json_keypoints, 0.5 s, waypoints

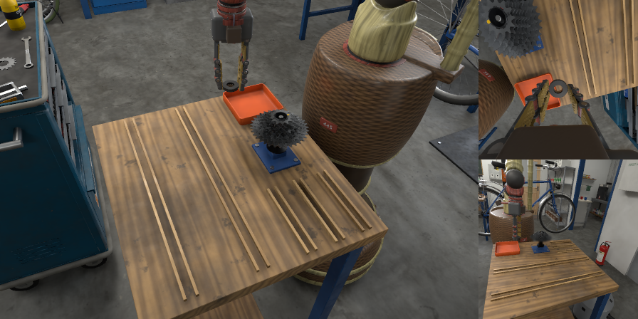R 439 -181 146, 0 -1 -100, 81 -59 0, 41. Base. Camera 1000 391 668, -51 -48 -71, -71 71 3
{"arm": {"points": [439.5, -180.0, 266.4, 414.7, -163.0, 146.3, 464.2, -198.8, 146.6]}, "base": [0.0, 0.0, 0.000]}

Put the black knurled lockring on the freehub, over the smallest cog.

{"arm": {"points": [440.4, -107.9, 293.9, 415.9, -115.7, 173.9, 464.7, -99.4, 173.9]}, "base": [0.2, 0.0, 0.000]}
